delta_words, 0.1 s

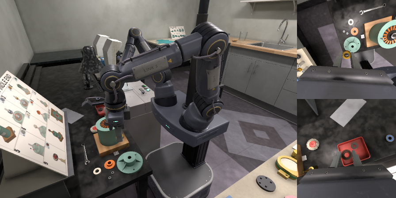R -288 522 882, -52 84 -14, -25 1 97, 33. L -107 393 425, 1 100 0, -14 0 99, 25. Base. Camera 1366, 0 49 87, 100 0 0

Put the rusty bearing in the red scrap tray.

R left 8 down 14 away 15 tipaway 0 close 33 L right 0 close 25 B500500500
